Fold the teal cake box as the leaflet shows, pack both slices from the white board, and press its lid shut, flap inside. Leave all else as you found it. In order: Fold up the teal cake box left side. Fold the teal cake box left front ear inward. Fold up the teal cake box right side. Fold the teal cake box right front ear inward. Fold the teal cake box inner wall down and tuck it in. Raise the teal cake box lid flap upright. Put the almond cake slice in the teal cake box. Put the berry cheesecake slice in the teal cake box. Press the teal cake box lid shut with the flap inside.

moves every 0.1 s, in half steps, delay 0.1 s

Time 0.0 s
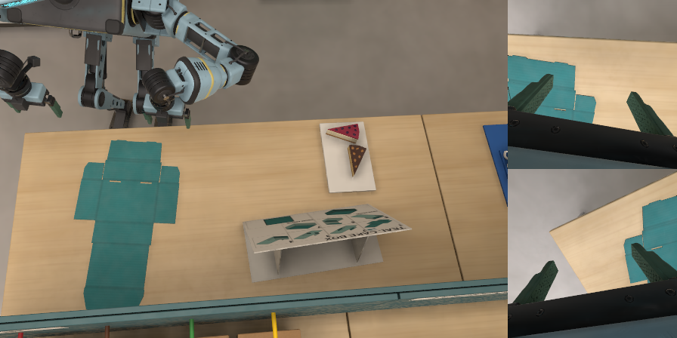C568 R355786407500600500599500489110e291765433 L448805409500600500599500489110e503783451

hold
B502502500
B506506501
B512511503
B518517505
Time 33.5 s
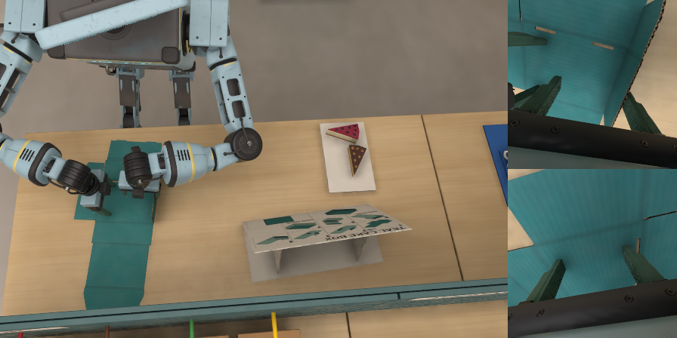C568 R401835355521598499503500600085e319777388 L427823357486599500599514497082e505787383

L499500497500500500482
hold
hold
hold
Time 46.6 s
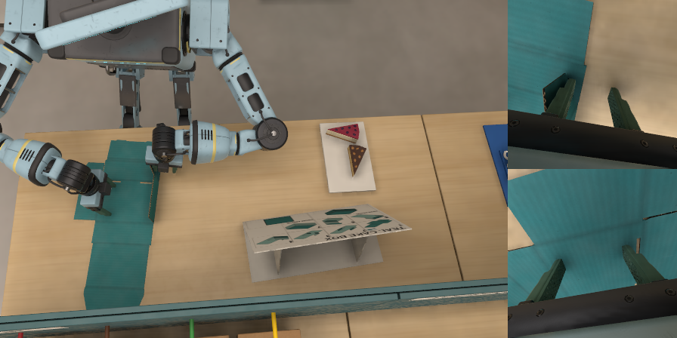C568 R401835355521598499503500600085e319777388 L441834381482598501598518497049e527789395

L488502494
L488502494
L489502494
L490500493
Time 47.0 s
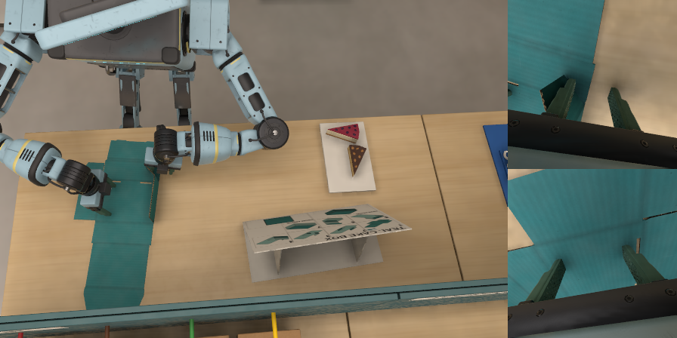C568 R401835355521598499503500600085e319777388 L439834380479598501598521497049e525789394

L491500491
L491498491
L489498490
L492500489501500498500
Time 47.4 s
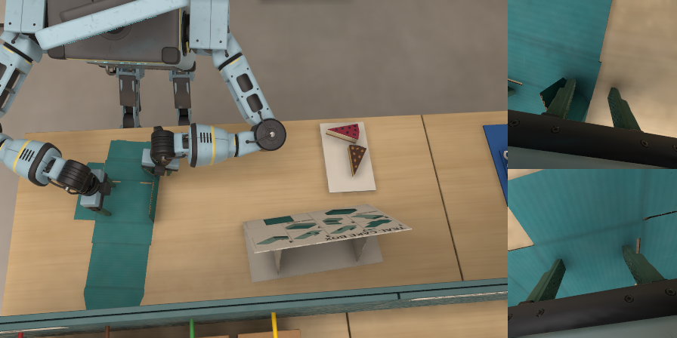C568 R401835355521598499503500600085e319777388 L437834379479598501598521497049e523790392

L494502490501500494500
L494504490500500491500
L494504490499500493500
L496502491499500493500
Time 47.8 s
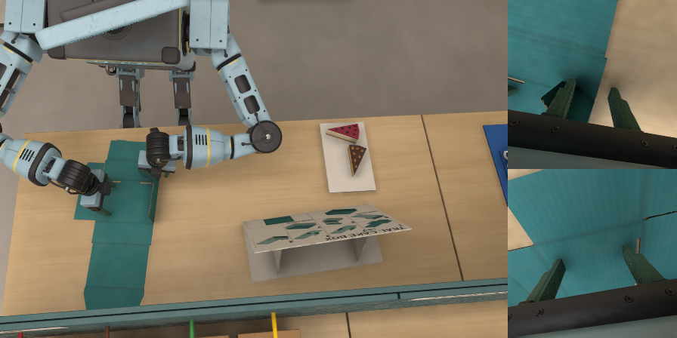C568 R401835355521598499503500600085e319777388 L435834377484599501599516496050e519789390

L496502491500500491500
L495502488500500491500
L495502488500500491500
L498500487500500491500
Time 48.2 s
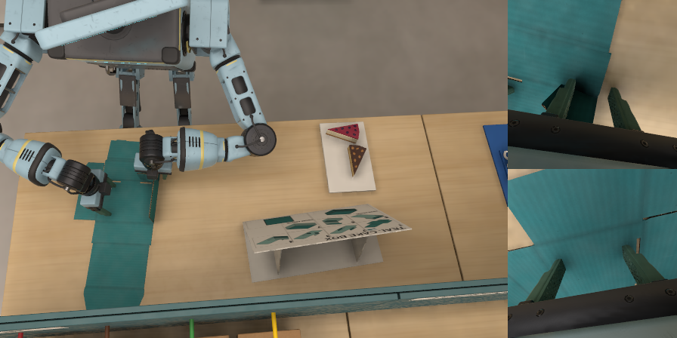C568 R401835355521598499503500600085e319777388 L434834375490599501599510496049e515788387

L496500487500498491500
L495500488500500491500
L498500487499500493500
L500500487
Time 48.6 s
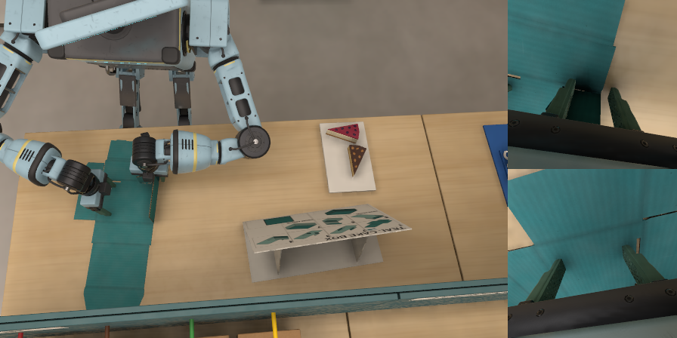C568 R401835355521598499503500600085e319777388 L434834373497600501600504496050e511787385

L501500485500500496500
L501500485
L500500487500500496500
L500500487
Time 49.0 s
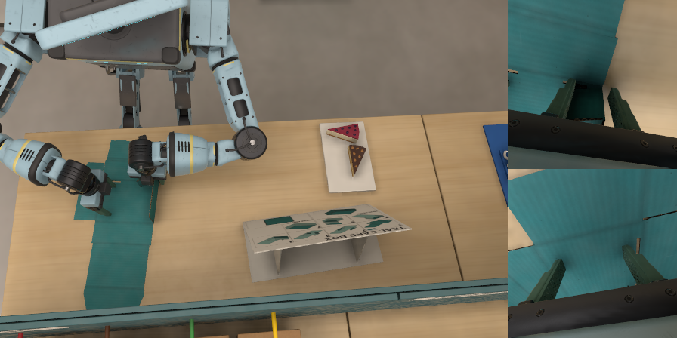C568 R401835355521598499503500600085e319777388 L434834370499600500600501496050e509786384

L502502488
L503502486
L505502487
L504502488
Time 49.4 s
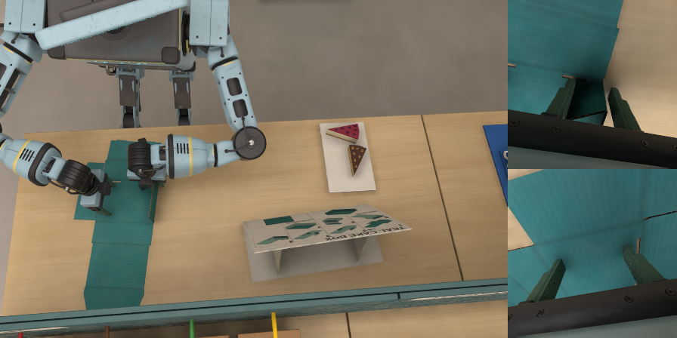C568 R401835355521598499503500600085e319777388 L434834368500600500600500496050e509786384

L504502488
L503502486e502492496
L503502486
L503500486
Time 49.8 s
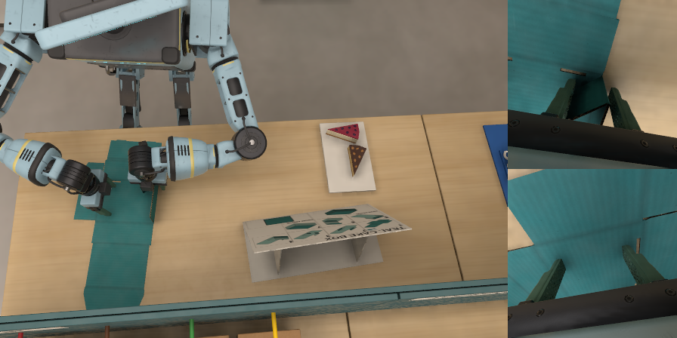C568 R401835355521598499503500600085e319777388 L435834366500600500600500496050e509785383

L500500487
L498502487
L498502487
L499500488
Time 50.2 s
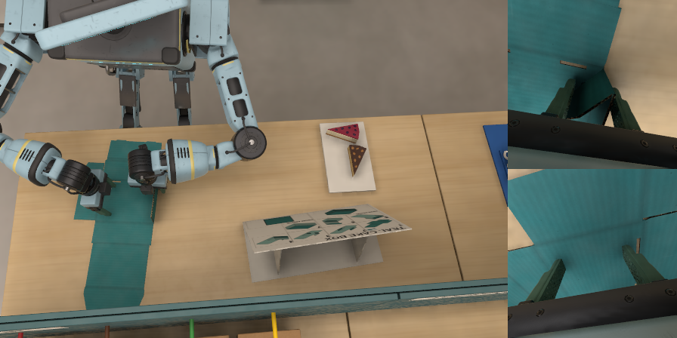C568 R401835355521598499503500600085e319777388 L435834363500600500600500496050e509785383

L499500493
hold
hold
L501502498500500500490
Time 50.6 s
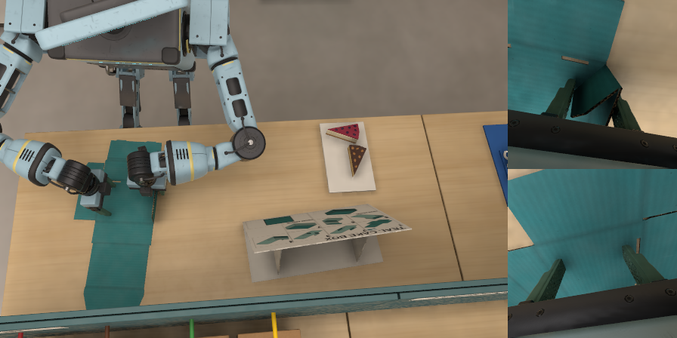C568 R401835355521598499503500600085e319777388 L435834362500600500600500496050e508784383

L504502497500500500480
L505500498
L507500499500498500500
hold
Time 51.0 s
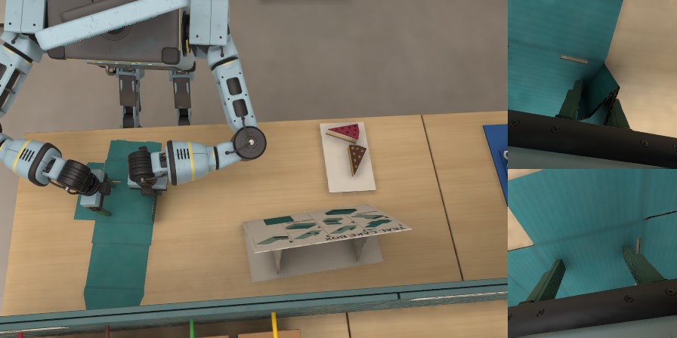C568 R401835355521598499503500600085e319777388 L435834362500600500600500497030e509784383

hold
L500502500500500500492
hold
hold
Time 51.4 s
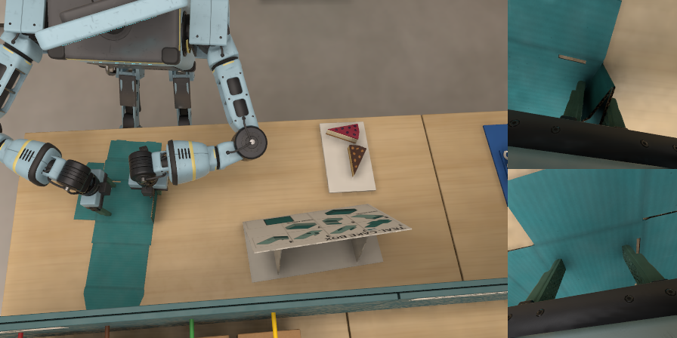C568 R401835355521598499503500600085e319777388 L436834362500600500600500497022e510784383

L499500497500500500497
L499500497500500500496
hold
hold
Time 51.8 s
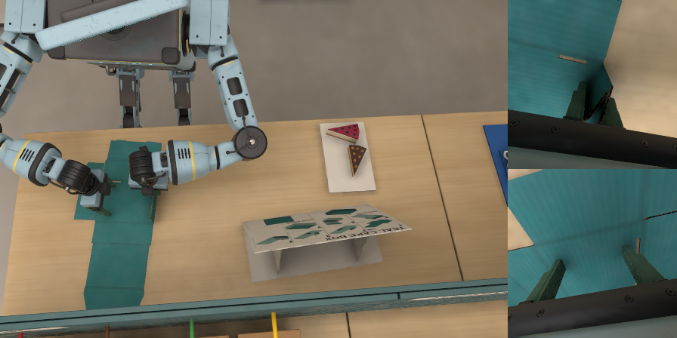C568 R401835355521598499503500600085e319777388 L436834362500600500600500497018e510784383

hold
hold
L501502498
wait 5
L496494500500500500522
L490486502500500500540
L487478502500500500538
L490476502502500501540
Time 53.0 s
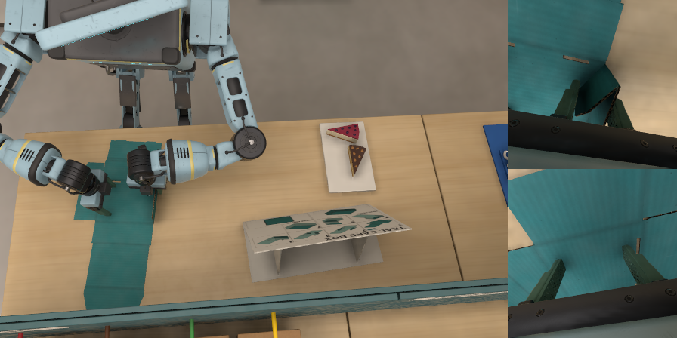C568 R401835355521598499503500600085e319777388 L434831363500600500600500497051e508783382

L494472499502500501529
L497468496500500500520
L499466497
L500466500
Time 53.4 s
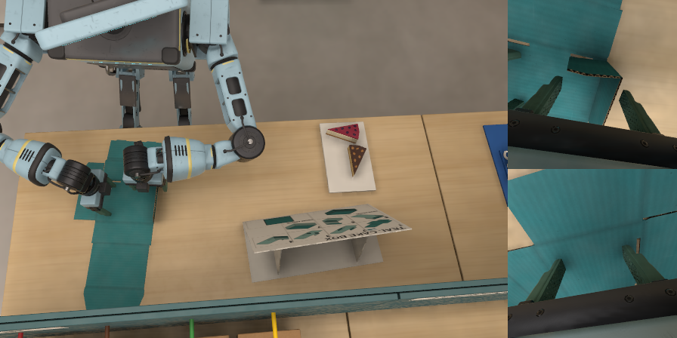C568 R401835355521598499503500600085e319777388 L433824363500600500600500497085e507781381

L498466499e497476492
L499468497e498466490
L499474497e500464491
L498480499e501472494
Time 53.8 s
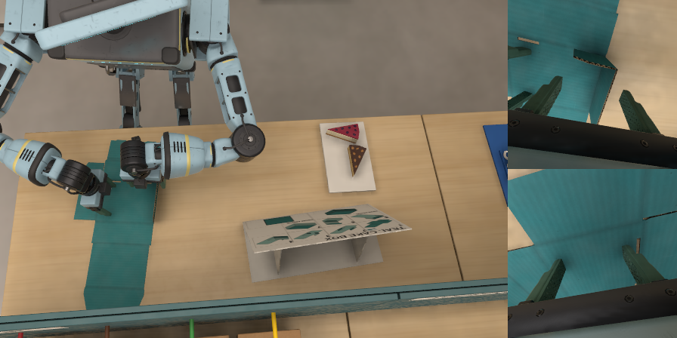C568 R401835355521598499503500600085e319777388 L433817363500600500600500497085e507774379

L500490500e502482496
L501498498e501494498
hold
hold
